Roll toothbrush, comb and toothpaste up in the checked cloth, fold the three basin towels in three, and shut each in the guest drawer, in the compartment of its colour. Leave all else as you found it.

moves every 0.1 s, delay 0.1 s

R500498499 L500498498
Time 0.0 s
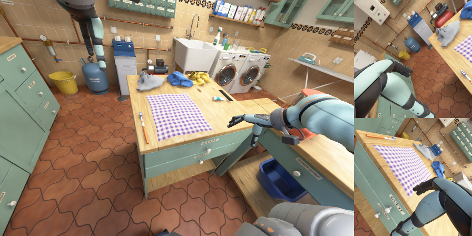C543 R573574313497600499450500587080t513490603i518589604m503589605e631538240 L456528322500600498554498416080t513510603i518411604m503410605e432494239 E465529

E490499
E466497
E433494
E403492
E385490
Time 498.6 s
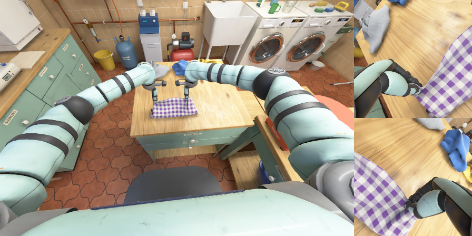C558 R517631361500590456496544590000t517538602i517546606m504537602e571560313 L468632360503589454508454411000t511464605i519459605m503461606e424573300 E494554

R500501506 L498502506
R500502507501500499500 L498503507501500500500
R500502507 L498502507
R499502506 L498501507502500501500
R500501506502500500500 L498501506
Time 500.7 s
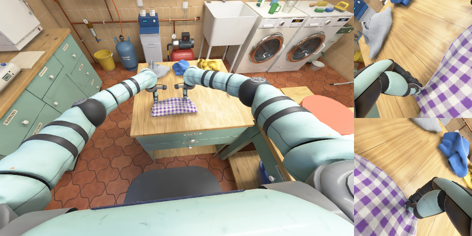C558 R516641370499594466496534594000t517538602i516545606m504537602e562568313 L467642370502593464508464407000t511464605i519459605m503461606e433576300 E494554

R500504496 L500503497
R501504496 L500504496
R501503495e497500500 L500504495
R501502494 L500502494
R501501494 L500501493
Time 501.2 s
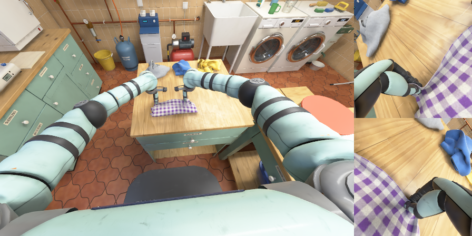C558 R516644369499594466497534594000t517538602i516545606m504537602e563569312 L467645368502593464508464407000t511464605i519459605m503461606e433577299 E494554

R501502494 L499502493
R501501494 L499501495
L499500496
hold
hold
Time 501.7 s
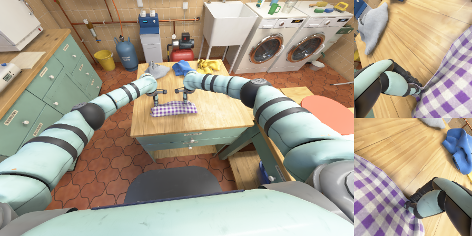C558 R516645367499594466496534594000t517538602i517545606m504537602e564569312 L467646366502593464508464407000t511464605i519459605m503461606e431578298 E494554

L500498499
hold
hold
R501499499501500499500 L500497500501500500500
R501499500502500499500t497509496i500487494m499502500 L500497502502500500500t503481493i498512495m501506496
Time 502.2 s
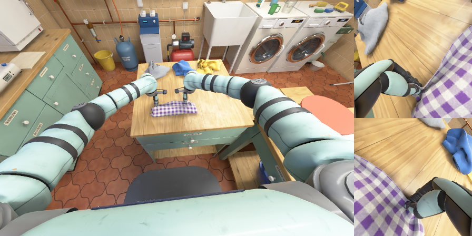C558 R516645367499594466497534594000t517538602i517545606m504537602e564569312 L467646366502593464508464407000t511464605i519459605m503461606e431578298 E494554

R500498501502500500500t496498500i501499498m499509502 L500497502502500500500t502495497i499501499m501497498
R500497502502500500500t496494502i501502499m499510503 L500497502502500500500t502499499i500499500m500497499
R500497503502500500500t495486502i501508499m500515503 L499497502502499500500t503505499i502491501m501492499
R500497502502500500500t495490503i501505500m500506502 L499496501502499500500t503499499i501495500m500498499
R500497501502500500500t498488501i500509500m500509501 L500496500502500500500t503504498i501487500m500493499
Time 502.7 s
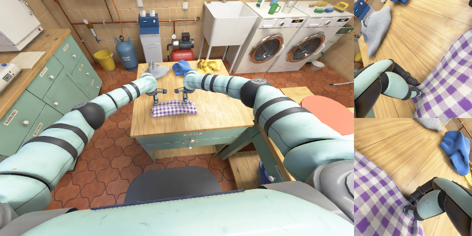C558 R516645369500595469497531595006t514530604i518549605m503549605e564568312 L467646368502594467509467406000t511468605i518457606m503455605e431578298 E494554

R500497502502500500500t500497500i500503500m500503500 L500497500502500500500t501501500i500496499m500499500
R500497502502500501500t501494500i500507500m500508500 L500497501502500500500t500506500i500493499m500494500
R500497501502500501500t501500500i500501500m500502500 L500497501503500501500i500498500m500497501
R501495502504500500500t500494500i500506500m500506500 L500494501504500501500t500509500i500493500m500491500
R501492502506500500500t500498500i500501500m500502500 L500491501506500501500t500503500i500498500m500497500
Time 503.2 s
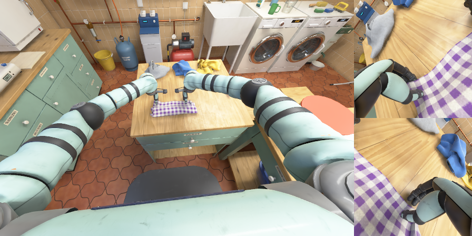C558 R517644370499596473497527596021t513523605i518556605m503556605e564568312 L467645370501596471509471405010t513472604i518448605m503449605e430578298 E494554

R500490501507500501500t500494500i500506500m500506500 L499490501507500501500t500507500i500494500m500493500e491496501
R499489500507500501500t500498500i500501500m500501500 L498490500507500500500t500502500i500498500m500498500
R501485496508500501500t500493500i500506500m500506500 L495486496507500500500t500508500i500492500m500493500
R502481491509500501500t500498500i500501500m500501500 L491481491508500501500t500503500i500498500m500498500
R502478489508500501500t500493500i500507500m500507500 L488478488509500501500t500507500i500493500m500493500
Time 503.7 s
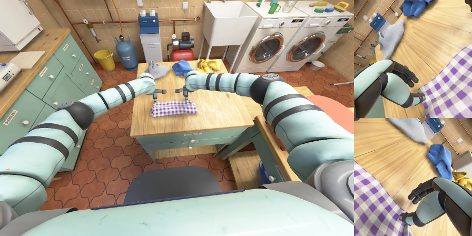C558 R517639371498599487496513599033t513517605i518562605m503562605e571565312 L465639370500599485509485402026t513480604i518441605m503441605e422576298 E494554

R502478489508500501500t500499500i500501500m500501500 L487478487509500501500t500502500i500498500m500498500
R503478489509500501500t500494500i500507500m500507500e515488498 L487478488508500501500t500507500i500493500m500493500
R503480490508500501500t500494500e513489498 L489480489508500500500t500509500i500492500m500492500
R502488494504500500500i500505500m500505500 L494488493m500492500
R501496497501500500500
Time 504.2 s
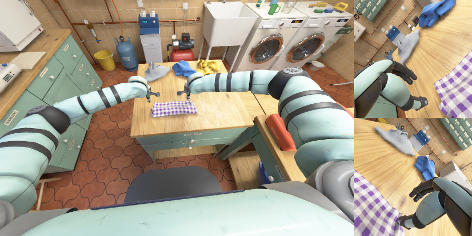C558 R518629366496600503496497600046t512510605i518569605m503569606e581558311 L459628365499600501509501400043t513488604i518433605m503433605e407574293 E494554

L500498500500500501500
hold
hold
R493500493t500498500i500503500m500503500 L489496491502501500500
R486501488 L478494484504502500500
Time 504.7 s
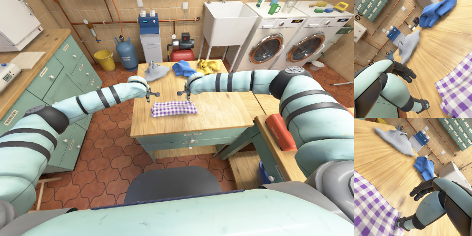C558 R518629366496600503496496600050t512508605i518570605m503570606e582558311 L458628364499600502509502400049t513492604i518430605m503429605e406574292 E494554

R484501487499500499500t500494500i500506500m500506500 L474493482505502500500
R485502487t500497500i500502500m500502500 L473492483505502500500
R485502488499500500500t500493500i500507500m500507500 L475492485504502500500
R485502488t500497500i500503500m500503500 L477493486504502500500e477492483
R485503488t500492500i500508500m500508500 L477493485505502501500e478491481
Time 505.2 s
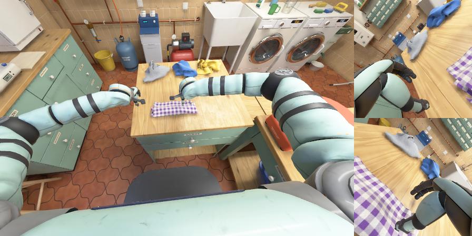C558 R509630360497600502496498600062t512502605i518577605m503577606e577560312 L444624357499599511505512401049t513492604i518430605m503429605e391573282 E494554

R484503488499500500500t500497500i500503500m500503500 L476493485505502501500e479492479
R484501487t501493499i500507500m500508500 L476493486504502500500
R485502486t501497500i499503500m500504500 L476494486504501500500
R486501488499500500500t501493499i500506499m500508500 L475493485505501500500
R487501490t500495499i500504499 L477493486504502500500
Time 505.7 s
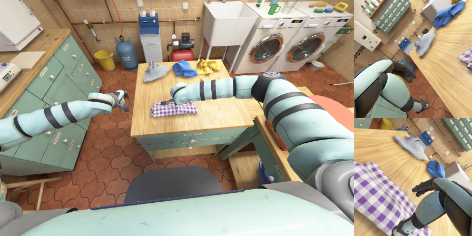C558 R500632353497600501496499600079t513494604i518585605m503585606e571563313 L430621349499598521502521402049t513492604i518430605m503429605e379568270 E494554

R492500493 L487495491
L497498497501500500500
hold
L502498500500500501500
hold
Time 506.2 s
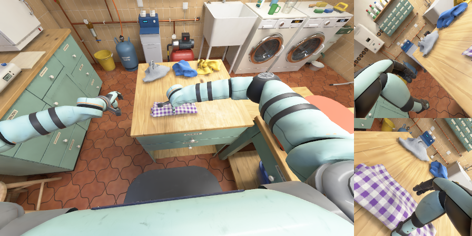C558 R497633351497600500496500600080t513490603i518589604m503590606e568564313 L425620347499597524501524403049t513492604i518430605m503429605e374565264 E494554

hold
R501504498
R501510498
R501512499e496506499
R501512500e496505499
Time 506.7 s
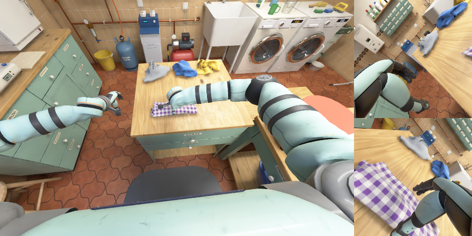C558 R497636351497600500496500600080t513490603i518589604m503590606e567566313 L425619347499597524500524403049t513492604i518430605m503429605e374565264 E494554

R501512499
R501511499
R501508499
R501505498
R501504499
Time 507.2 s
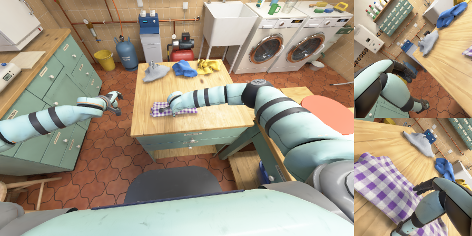C558 R497642351497600500496500600080t513490603i518589604m503590606e566569312 L425619347499597524500524403049t513492604i518430605m503429605e374565264 E494554

R501504499
R501505499
R501505499
hold
hold
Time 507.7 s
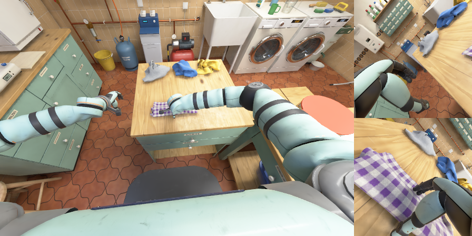C558 R497646351497600500496500600080t513490603i518589604m503590606e565571312 L425619347499597524500524403049t513492604i518430605m503429605e374565264 E494554

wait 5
Ri500498501m500499500
Rt500505502i500496501m500498500
Rt500502501i500498501
Rt500504501i500498501m500498500
Rt500511502i500494502m500495500
Rt500501500i500499500m500497499
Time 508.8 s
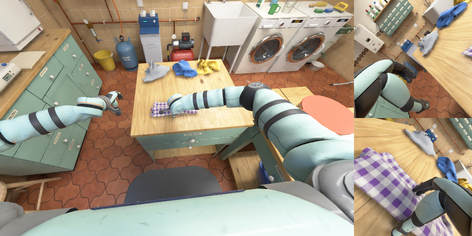C558 R497646351497600500496500600080t513493604i518586605m503588606e565571312 L425619347499597524500524403049t513492604i518430605m503429605e374565264 E494554

Rt500504501i500498501m501500500
Rt500498499i500503499m500499500
Rt500501499i500500499m500496500
hold
Rt499500500i499500500m500499500
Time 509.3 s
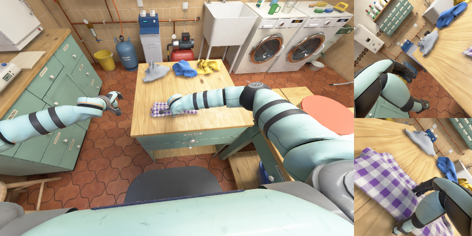C558 R497646351497600500496500600072t513498605i518583606m503583605e565571312 L425619347499597524500524403049t513492604i518430605m503429605e374565264 E494554

Rt500510501i500495501m500497500
Rt500503500i500498500
Rt500503500i500497500m500495500
Ri500499499
Ri500498499
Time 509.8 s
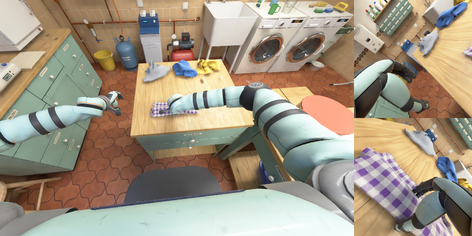C558 R497646351497600500496500600064t513502605i518580606m503579605e565571312 L425619347499597524500524403049t513492604i518430605m503429605e374565264 E494554

Rt500503500i500497500m500495500
Ri500496500
Ri500495500m500496500
Ri500498500m500499500
Rt500510500i500494500m500496500
Rt501518499i500490500m500494499
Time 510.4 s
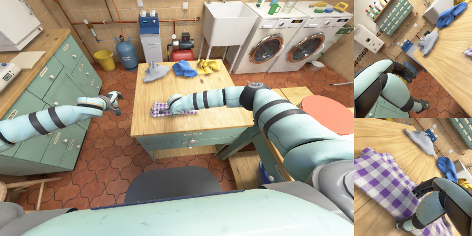C558 R497646351497600500496500600056t513505605i518574605m503573605e565571312 L425619347499597524500524403049t513492604i518430605m503429605e374565264 E494554

Rt501519498i500488499m500493499
Rt501518497i500487499m500491499
Rt501515496i500486498m500489499
Rt501513497i500488498
Rt501514497i499487498m500491499
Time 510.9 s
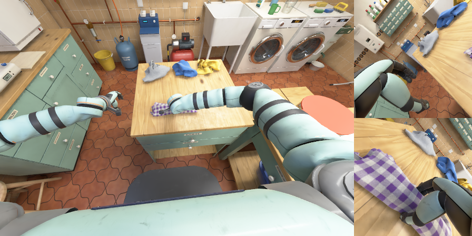C558 R497646351497600500496500600030t513521604i518564605m503564604e565571312 L425619347499597524500524403049t513492604i518430605m503429605e374565264 E494554

Rt501514497i499488498m500492499
Rt501511497i500491498m500493499
Rt501511496i500490497m500494499
Rt501511496i500490497m500494499
hold
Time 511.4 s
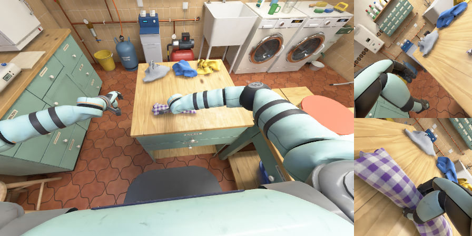C558 R497646351497600500496500600014t514529603i518555604m503555604e565571312 L425619347499597524500524403049t513492604i518430605m503429605e374565264 E494554

Rm500494499
Rt501512496i500491498
Ri500491498
Rt501513496i500490498m501495499
Rm501494498
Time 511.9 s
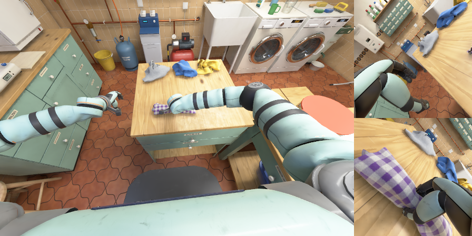C558 R497646351497600500496500600012t514528603i518553604m503553604e565571312 L425619347499597524500524403049t513492604i518430605m503429605e374565264 E494554

Rt501514495i499490497
Rt501515495i499489497m500493498
hold
hold
Rt501516495
